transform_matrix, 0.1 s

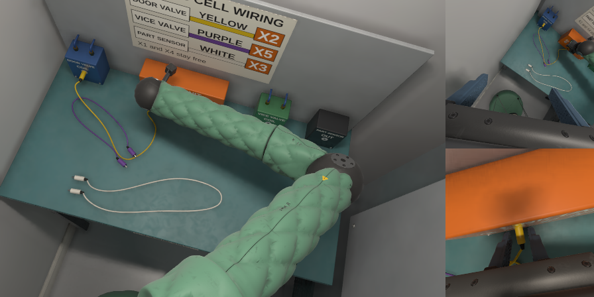R 647 -568 69, 32 -31 -89, -69 -73 0, 30. L 467 -29 528, 36 -24 -90, -36 -93 11, 110. Camera 132 -349 1106, 25 -27 -93, -49 -87 12
right matrix: 0.653 -0.685 0.323 0.647 -0.612 -0.728 -0.309 -0.568 0.447 0.004 -0.894 0.069; gripper: 0.030
left matrix: 0.862 -0.359 0.357 0.467 -0.285 -0.927 -0.244 -0.029 0.419 0.109 -0.902 0.528; gripper: 0.110

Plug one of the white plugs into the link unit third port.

right matrix: 0.653 -0.685 0.323 0.645 -0.611 -0.728 -0.310 -0.567 0.448 0.004 -0.894 0.073
left matrix: 0.863 -0.358 0.358 0.466 -0.284 -0.927 -0.243 -0.029 0.419 0.108 -0.902 0.528
